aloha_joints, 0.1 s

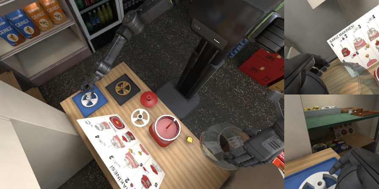R joints 54 29 -71 46 18 -24 117, 731 -272 916, 51 45 -73, 67 -75 0, 22, tips 13 15 104, 13 63 105, 5 36 62, -8 34 56, -18 33 50. L joints 123 88 -103 122 83 -73 42, 452 353 1238, 1 -14 -99, -100 -8 0, 81, tips 14 13 102, 18 -95 101, 4 -94 105, -10 -90 102, -24 -87 87. Torso joints 852. Base. Camera 682 199 1667, -25 -31 -92, -77 64 -1
[2.141, 1.544, -1.801, 2.123, 1.454, -1.271, 0.730, 1.00, 0.014, 0.013, 0.102, 0.018, -0.095, 0.101, 0.004, -0.094, 0.105, -0.010, -0.090, 0.102, -0.024, -0.087, 0.087, 0.940, 0.507, -1.236, 0.808, 0.315, -0.425, 2.035, 0.27, 0.013, 0.015, 0.104, 0.013, 0.063, 0.105, 0.005, 0.036, 0.062, -0.008, 0.034, 0.056, -0.018, 0.033, 0.050, 0.852, 0.000, 0.000, 0.000]

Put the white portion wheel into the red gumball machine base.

[2.143, 1.545, -1.799, 2.125, 1.455, -1.273, 0.730, 0.99, 0.009, -0.004, 0.104, 0.017, -0.081, 0.105, 0.004, -0.078, 0.107, -0.009, -0.083, 0.104, -0.024, -0.087, 0.087, 0.960, 0.386, -1.247, 0.593, 0.335, -0.331, 2.000, 0.24, 0.013, 0.015, 0.104, 0.013, 0.062, 0.105, 0.006, 0.036, 0.062, -0.008, 0.034, 0.055, -0.018, 0.033, 0.051, 0.852, 0.000, 0.000, 0.000]
